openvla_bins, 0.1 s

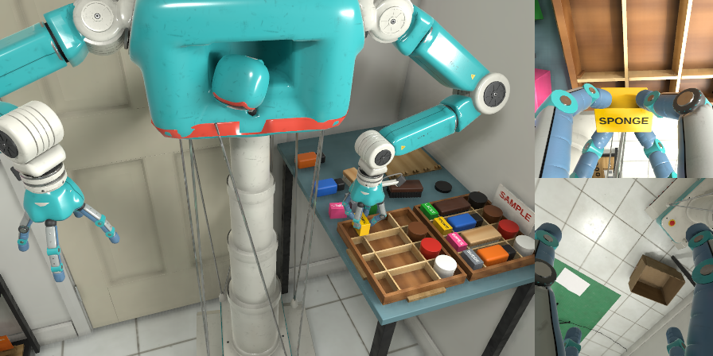R -330 106 745, 0 79 61, 99 -8 10, 126, tips 0 -73 123, 72 0 123, 0 72 123, -72 0 123. L 240 105 1136, 0 79 61, 87 31 -39, 34, tips 0 23 122, 23 0 122, 0 -24 122, -23 0 122. Base. Camera 864, 0 -79 -61

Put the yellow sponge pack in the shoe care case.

128 128 128 128 128 128 255 128 128 128 128 128 128 128 128 128 128 128 128 128 132 124 128 128 128 38 128 128 128 128 129 128 128 128 128 128 129 128 128 128 128
